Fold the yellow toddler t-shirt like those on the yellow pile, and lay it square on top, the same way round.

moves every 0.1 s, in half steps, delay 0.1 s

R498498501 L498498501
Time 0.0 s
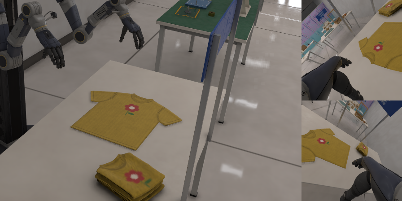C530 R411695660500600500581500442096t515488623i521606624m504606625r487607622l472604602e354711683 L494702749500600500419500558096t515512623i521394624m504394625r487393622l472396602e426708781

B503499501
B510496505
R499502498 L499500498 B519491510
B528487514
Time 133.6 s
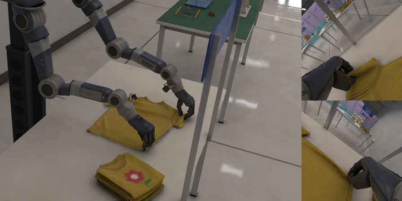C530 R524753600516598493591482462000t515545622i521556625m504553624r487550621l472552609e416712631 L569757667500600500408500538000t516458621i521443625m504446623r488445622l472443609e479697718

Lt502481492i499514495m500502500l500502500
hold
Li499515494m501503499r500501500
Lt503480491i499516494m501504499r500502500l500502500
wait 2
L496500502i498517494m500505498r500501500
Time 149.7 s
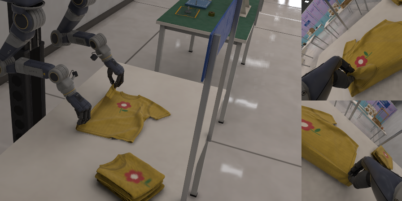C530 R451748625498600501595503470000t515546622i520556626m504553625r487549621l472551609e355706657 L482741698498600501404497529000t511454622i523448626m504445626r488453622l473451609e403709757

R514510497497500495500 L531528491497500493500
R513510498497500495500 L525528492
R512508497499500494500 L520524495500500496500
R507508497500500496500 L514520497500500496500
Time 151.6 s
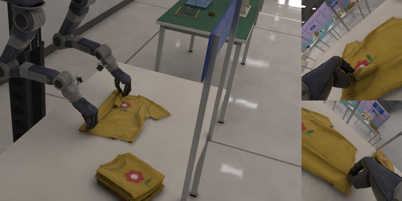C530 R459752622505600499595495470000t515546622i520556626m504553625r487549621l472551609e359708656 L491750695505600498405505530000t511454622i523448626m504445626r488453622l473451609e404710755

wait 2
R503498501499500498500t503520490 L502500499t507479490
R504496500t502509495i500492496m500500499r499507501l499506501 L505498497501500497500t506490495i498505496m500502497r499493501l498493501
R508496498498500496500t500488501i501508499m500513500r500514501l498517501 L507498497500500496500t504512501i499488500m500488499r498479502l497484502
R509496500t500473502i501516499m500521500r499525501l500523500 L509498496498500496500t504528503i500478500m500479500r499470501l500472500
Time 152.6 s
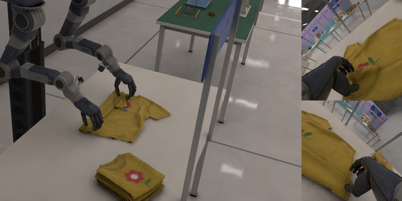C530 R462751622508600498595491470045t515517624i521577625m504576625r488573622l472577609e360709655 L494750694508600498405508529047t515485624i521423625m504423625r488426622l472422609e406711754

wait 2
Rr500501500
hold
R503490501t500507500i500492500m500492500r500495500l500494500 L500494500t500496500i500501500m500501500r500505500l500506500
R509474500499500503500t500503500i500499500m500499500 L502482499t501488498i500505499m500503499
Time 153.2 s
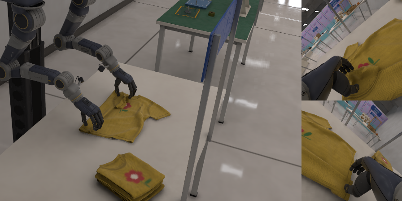C530 R462751622508600498595491470044t515517624i521576625m504576625r487577622l472579609e360709655 L494750694508600497405508529046t515484624i521422625m504422625r488423621l472420609e406711754

R520470499t500512498i500495499m500498499r500494500 L506472499501500502500t500496500i500502500m500501500r500505500
R530480499501500502500t500503500i500495500m500495500r500495500l500495500 L510470497t501489498i500506499m500504499r500503500l500503500
R540492496502500504500i500496500m500496500r500495500l500495500 L515476495501500502500t499505501i500500501m500501501r500498500l500497500
R548498494502500504500t500500502i500497501m500496501 L521484492501500502500m500501500
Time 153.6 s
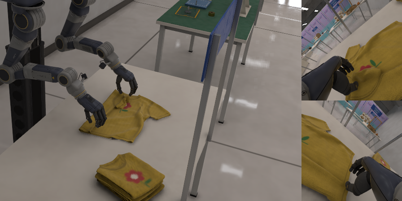C530 R468746621506600498595493470029t515526623i521569625m504570625r488569622l472571609e369713652 L495744693507600498405507529033t516474623i521427625m504425625r488428621l472427609e410712752

R558500492502500504500t500502501i500498500m500497500 L529490491501500502500t499507501
R567500487t500501500i500499500m500499500 L534492488499500503500
R575502486499500503500t501512497i500493498m500495499 L538494486501500502500
R580502486500500504500t500501500i500501500m499500500 L541496484501500502500
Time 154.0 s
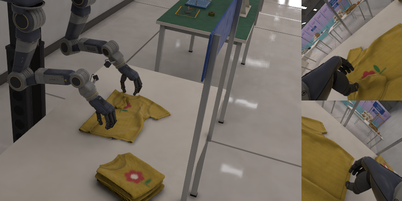C530 R481746619504600499595496470026t515526624i521567625m504567625r488567621l472569609e385716645 L502742690505600498405506530040t515481624i521426626m504426625r488425621l472423609e419715747

R580500486t500507499i500497500m500498500 L542498482
R577500485501500502500t499495501i500502501m500501500 L542498482501500502500
R569500487 L537496484
R558500487500500500500m500501500 L531496487
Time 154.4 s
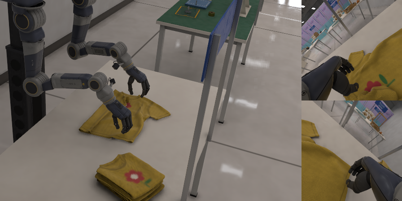C530 R499747615500600500595500470020t515530624i521565625m504566625r488567621l472569609e402716639 L512742686504600499405504530040t515481624i521426626m504426625r488425621l472423609e429717742

R539500492500500500500i500501500 L521498492
R516498497
L500498500
R496498502
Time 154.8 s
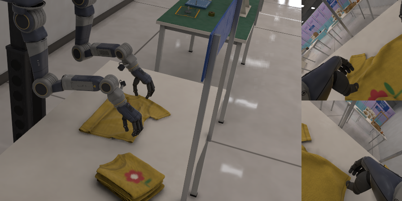C530 R506747613500600500595500470024t515527624i521566625m504566625r488567621l472569609e408715637 L516742684504600499405504530040t515481624i521426626m504426625r488425621l472423609e432717741

hold
L498500501
hold
L496500502
hold
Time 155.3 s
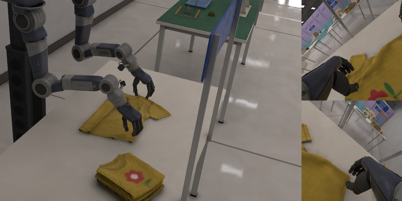C530 R506747613500600500595500470024t515527624i521566625m504566625r488567621l472569609e407715637 L516742684504600499405504530040t515481624i521426626m504426625r488425621l472423609e432717741

hold
hold
L464500517502500508500t500502500i500498499m500498500r500498500l500498500
L432500533503500514500
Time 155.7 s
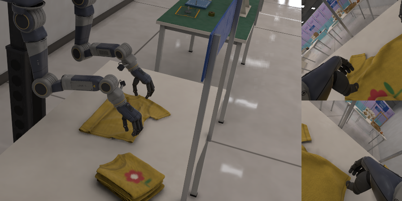C530 R506747613500600500595500470024t515527624i521566625m504566625r488567621l472569609e407715637 L515742685503600499405503530040t515481624i521426626m504425625r488425621l472423609e430717742

L425500534504498513500i500498500
L434500530504500513500
L446500522505500515500
L460504517505500515500
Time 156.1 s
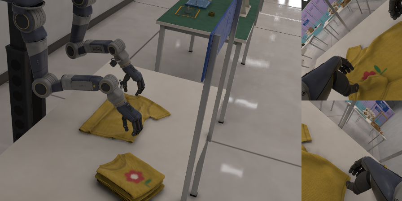C530 R506747613500600500595500470024t515527624i521566625m504566625r488567621l472569609e407715637 L499742692492600502405492529044t515483624i521423626m504424625r488424621l472421609e422716746

L469516510503500510500
L476526510
L479534508
L480534505
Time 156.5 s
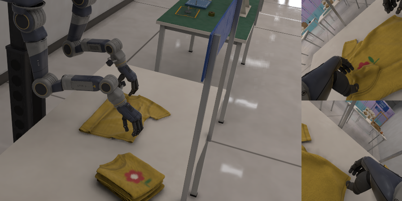C530 R506747613500600500595500470024t515527624i521566625m504566625r488567621l472569609e407715637 L493746695487599504405486529044t515483624i521423626m504424625r488424621l472421609e416715748

L480524505
L477514507
L477506507
L475504508
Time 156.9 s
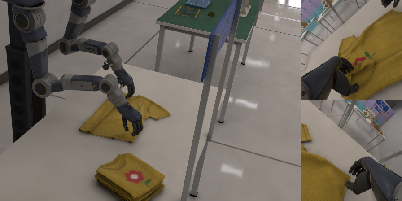C530 R506747613500600500595500470024t515527624i521566625m504566625r488567621l472569609e407715637 L489751696487599504405486529044t515483624i521423626m504424625r488424621l472421609e411713751

L474504506
L476502505
L478502506
L478502506
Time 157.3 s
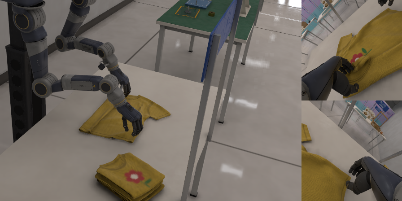C530 R506747613500600500595500470024t515527624i521566625m504566625r488567621l472569609e407715637 L484752698487599504405486529044t515483624i521423626m504424625r488424621l472421609e406711754

L487500504
hold
hold
hold
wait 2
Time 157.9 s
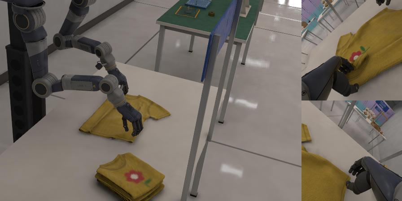C530 R506747613500600500595500470024t515527624i521566625m504566625r488567621l472569609e407715637 L482752698487599504405486529044t515483624i521423626m504424625r488424621l472421609e405710755

L506500495
L515502490
L522502490
L523500489
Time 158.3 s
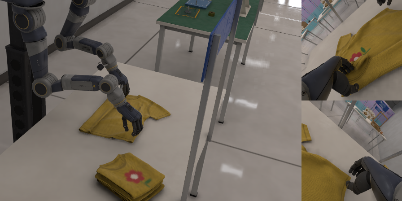C530 R506747613500600500595500470024t515527624i521566625m504566625r488567621l472569609e407715637 L485753696487599504405486529044t515483624i521423626m504424625r488424621l472421609e408712753

L523500489
L524500490
L525500492
L525498492
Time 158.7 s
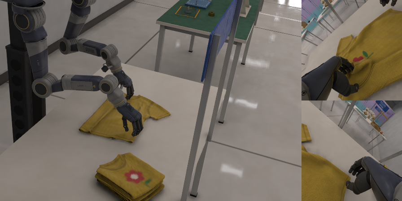C530 R506747613500600500595500470024t515527624i521566625m504566625r488567621l472569609e407715637 L490753694486599504405486529044t515483624i521423626m504424625r488424621l472421609e414714750

L527498491
L530498492
L529500495
L528500493
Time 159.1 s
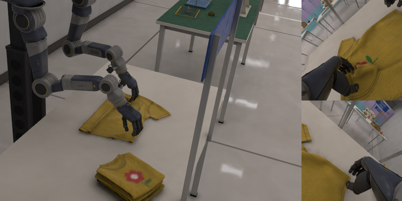C530 R506747613500600500595500470024t515527624i521566625m504566625r488567621l472569609e407715637 L497753692486599504405486529044t515483624i521423626m504424625r488424621l472421609e420716747

L528498493
L528496493
L527496491
L529494491
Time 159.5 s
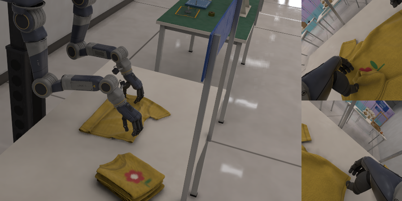C530 R506747613500600500595500470024t515527624i521566625m504566625r488567621l472569609e407715637 L503753690486599504405486529044t515483624i521423626m504424625r488424621l472421609e426716744

L531478490498500496500
L530464488498500492500
L531458487497500490500
L533460486497500490500
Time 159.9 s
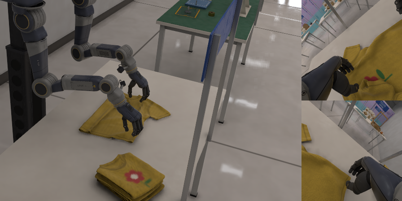C530 R506747613500600500595500470024t515527624i521566625m504566625r488567621l472569609e407715637 L511746687491600503405490529044t515483624i521423626m504424625r488424621l472421609e433717741

L540476483498500492500
L547494482497500495500
L552500479498500496500
L558502477498500496500
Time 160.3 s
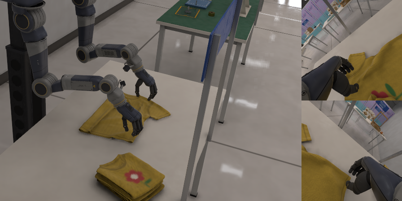C530 R506747613500600500595500470024t515527624i521566625m504566625r488567621l472569609e407715637 L521744683495600502404495529044t515483624i521423626m504424625r488424621l472421609e442716737

L563504474497500495500
L567506472499500494500
L571512472499500494500
L570516475497500495500
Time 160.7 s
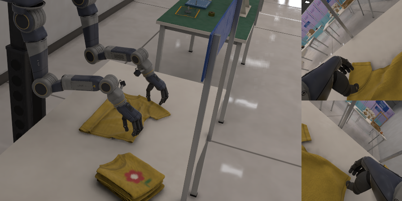C530 R506747613500600500595500470024t515527624i521566625m504566625r488567621l472569609e407715637 L537746676498600501404498529044t515483624i521423626m504424625r488424621l472421609e453713731

L544510485
L513502496
hold
hold
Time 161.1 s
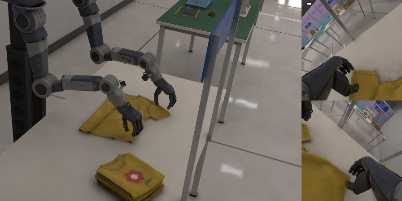C530 R506747613500600500595500470024t515527624i521566625m504566625r488567621l472569609e407715637 L543747674499600500404499529044t515483624i521423626m504424625r488423621l472421609e457712729

hold
hold
R498506501t500503500i500499500r500499500l500499500 L498506501t501497500i500502500r500503500l501504500
R498514501t501508498i500496499m500499499 L500516500t501488499i500507499m500503500
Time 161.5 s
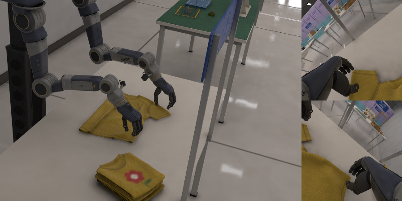C530 R506748613500600500595500470024t515527624i521566625m504566625r488567621l472568609e407715637 L543748674500600500404500529044t515482624i521424626m504424625r488424621l472422609e457712729

R496522502t500503500i500499500m500499500 L501522502t500497500i500502500m500501500
R497526504t501507498i500497499m500498499 L501526502t501488498i500507499m500504500
R497528504t500498501i500501501m500501501 L501528502t500504500i500499500m500502500
R497528504t500496501m500500501 L501528502
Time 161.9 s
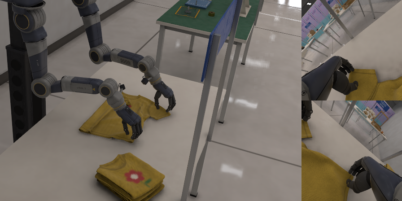C530 R506754614500600500595500470016t516534623i521563625m504565624r488566621l472568609e406715638 L543754674499600500404499529029t516473623i521430625m504427625r488426621l473425609e457712730

R498524501i500502501 L499522503t499507501
R498518501 L499518503
R498508501
Ri500501500
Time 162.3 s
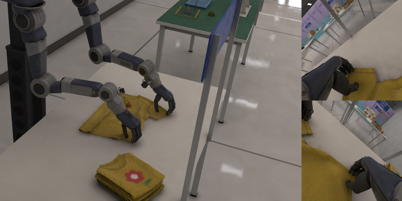C530 R506757614501600500595499470021t515529624i521565626m504565625r488566621l472568609e405715638 L543757674500600500404500529036t515479624i521428625m504428625r488426621l473425609e456712730

L498508501m500499501
hold
R496508502t499503500i500496500m500496500r500496500l500496500 Lt500496501i500502501m500503501r500504500l500503500
R495508503t500505499i500497499m500498499r500494500l500494500 L495508503t500496500i500503500m500504500r500505500l500504500
R492508502t501516495i500492497m500496498r500494500 L493508503t500495500i500504500m500505500l500504500
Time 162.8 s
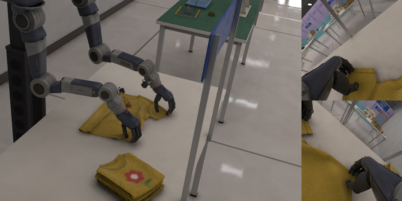C530 R506757614501600500595499470017t515531624i521562625m504563625r488563622l472565609e405715638 L543756674500600500404500529033t515478625i521429625m504430625r488429621l473427609e456712730

Rt503525490i499487495m500494497r500495500l501495500 L491508504t500498500i500501500m500501500r500506500l500506500
R494506501t503524491i499488496m500494498 L491508504t501489497i500505499m500502499
Rt502514494 Lt502478494i500510498m500504499r500504500l500504500
Rt502513495m500497500 L493508503t503472490i500514496m500507498r500502500l500502500
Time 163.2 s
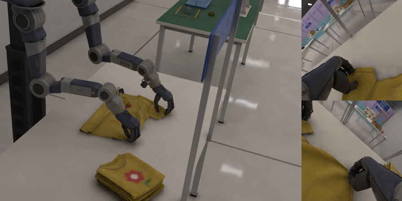C530 R505757614501600500595499470000t516545620i520558623m504557623r488558622l473560609e404716638 L543757674500600500404500529018t516468622i521435624m504434624r488435621l473433609e456713730

Rt502512495i500491497r500498500l500499500 Lt502479493i500511497r500502500l500502500
Rt501509496i500492498l500498500 Lt501491497m500504499r500503500l500504500
Rt501506498i500493499m500499500r500498500 Lt500500501i500503500m500502501r500504500l500504500
Rt500502500i500495500m500500501r500498500l500498500 Lt499504502i500502500m500500501r500504500l500504500
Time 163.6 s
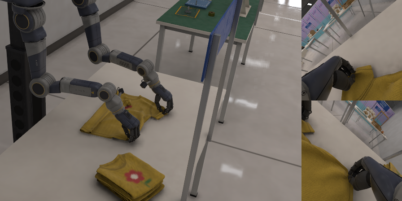C530 R505757614501600500595499470000t516545621i521557624m504556623r488556622l473558609e404716638 L542757674500600500404500529000t517454619i521441623m504439623r488438621l473437609e455713730

Rt500499501i500497500m500501501 Lt499506503i500501501r500503500l500503500
Rt500499501r500498500l500498500 Lt499506503i500500501m500500501r500503500
Rt501508498i500493498m500498500l500498500 Lt500497499i500503499m500502500l500502500
Rt502517493i500488496m500495499 L494506501t502485494i500508497m500505499r500502500
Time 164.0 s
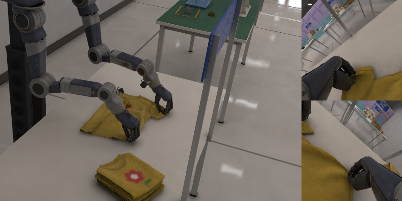C530 R505757614501600500595499470000t516543622i521556625m504557624r488554622l473556609e404716638 L542757674500600500404500529003t516460622i521442624m504440624r488442621l472440609e455713730

R495506503t502519491i499487495m500494498r500499500 L492506502t502482492i499510497m500506499l500502500
R493506503t502520490i499486495m501495498r500498500l500498500 Lr500501500
Rm501495498 L492504502t502485493i499511497r500502500l500502500
R494506501 Lt503484493m500503499r500502500l500502500
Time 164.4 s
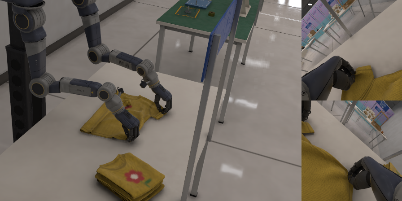C530 R505757614501600500595499470000t516544622i521556625m504554624r488552622l472554609e404716638 L542757674500600500404500529000t515456620i520443624m504445623r488443621l472442609e455713731

Ri499486494r500499500 Li500512496m500504499r500502500l500502500
Rt502520490i499485494r500499500l500499500 L495506503t503483493i500513496r500502500l500502500
Rm500495498 Lr500502500
Lt503483492i499514495m501504498r500502500l500502500
Lt503482491m501505498r500502500
Li499515494l500502500
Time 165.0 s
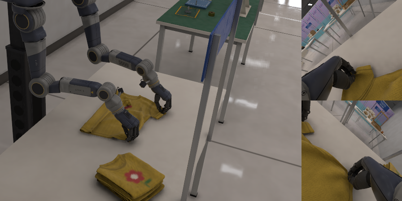C530 R505757614501600500595499470000t516544622i521556625m504553624r488551622l472553609e404716638 L542757675500600500404501529000t515455621i521443625m504445624r488447622l472446609e454713731

Rt503521490
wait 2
Rm500495498r500499500 Lm500505498
R496506500 L496504500
R496502500 L494496501
R496496500 L493488503r500501500
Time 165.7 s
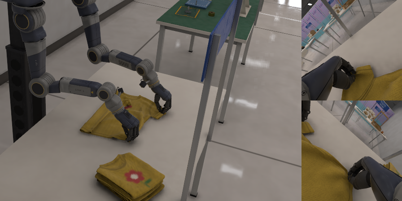C530 R505757614501600500595499470000t516544622i521556625m504553624r488550622l472553609e404716638 L541756675500600500404500529000t516455621i522443625m504446624r488448622l472447609e454713731

R494492501l500499500 L494478505
R493486499m501495498 L493472508
R494482496i499484494 L489470510
R494484496 L487472511
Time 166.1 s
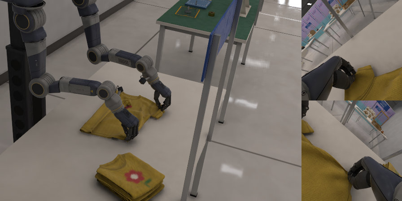C530 R504754614500600500595500470000t516544622i521556625m504553624r488550622l472552609e404716638 L540751676500600500404500529000t516455621i522443625m504446624r488449622l472447609e453713731

R494486496t502521490 L487474511
R494488496 L486476509
R494490496m500494497r500499500 L486482509
R495494498 L490490507
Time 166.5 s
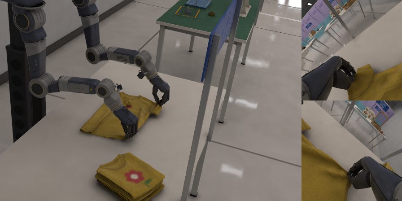C530 R503752613500600500595500470000t516545622i522555626m505553624r488550622l472552609e403716638 L537746678500600500404500529000t516455621i522443625m504446624r488449622l472447609e452714732

Rt502521489l500499500
L498498501
hold
hold
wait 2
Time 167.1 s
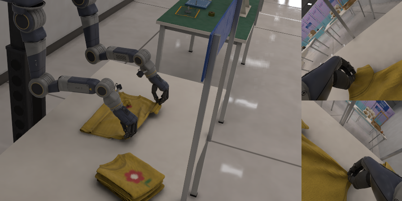C530 R503752613500600500595500470000t516545622i522555626m504553624r488549622l472551609e403716638 L537746679500600500404500529000t516455621i522443625m504446624r488449622l472447609e451714732

R496498502 L498496501
hold
L500498500
hold
hold
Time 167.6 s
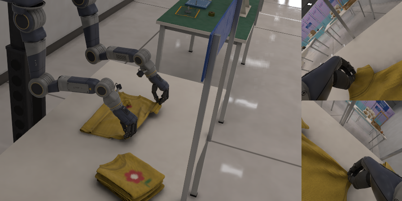C530 R502752613500600500595500470000t516545622i522555626m504553624r488549622l472551609e403716639 L537746679500600500404500529000t516455621i522443625m504446624r488449622l472447609e452714732

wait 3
R496498502 L493494503
R494496501 L487490506
R494494501 L484486508
R494494501 L479484508
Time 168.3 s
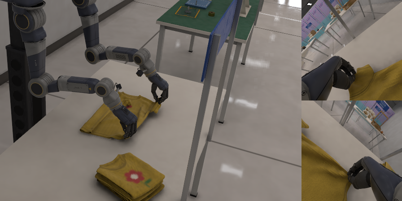C530 R502751613500600500595500470000t516545622i522555626m504553624r488549622l472551609e402716639 L535744679500600500404500529000t516455621i522443625m504446624r488449622l472447609e450714733

R492494502 L476484510
R490494503 L473484509
R490496503 L471486509
R488496503 L468488511
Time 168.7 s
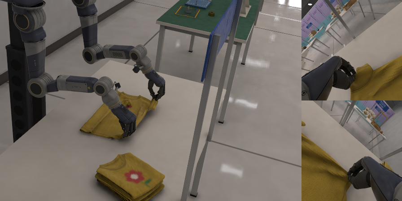C530 R500750613500600500595500470000t516545622i522555626m504553624r488549622l472551609e401716639 L530741681500600500404500529000t516455621i522443625m504446624r488449622l472447609e446715735

R488494503 L466490512
R490494503 L463494511
R488496503 L460494513
R486498503 L460494513
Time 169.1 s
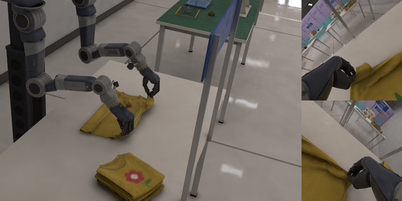C530 R498749614500600500595500470000t516545622i522555626m504553624r488549622l472551609e399716640 L523739684500600500404500529000t516455621i522443625m504446624r488449622l472447609e440716738

R486498503 L460496513
R488498503 L460500513
R488500503 L459504511
R488500503 L461508510
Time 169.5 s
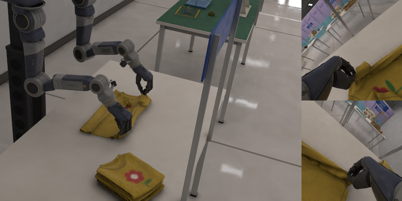C530 R496749615500600500595500470000t516545622i522555626m504553624r488549622l472551609e397717641 L514739687500600500404500529000t516455621i522443625m504446624r488449622l472447609e432717741

R488500503 L465510510
R488502503 L467512509
R490502503 L470514508
R490502503 L472514507
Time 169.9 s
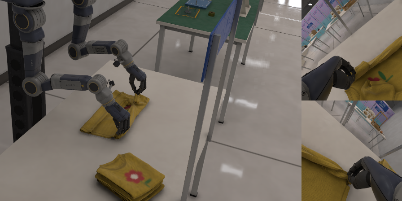C530 R493750615500600500595500470000t516545622i522555626m504553624r488549622l472551609e395717641 L507741689500600500404500529000t516455621i522443625m504446624r488449622l472447609e424716745

R490502503 L477512507
R493502503 L478512506
R495502503 L482512504
L487508504
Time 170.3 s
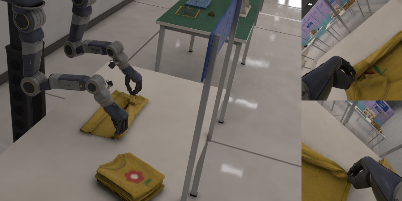C530 R492750616500600500595500470000t516545622i522555626m504553624r488549622l472551609e393717642 L502744690500600500404500529000t516455621i522443625m504446624r488449622l472447609e419715747

R496500502 L493504503
hold
L498500501
hold
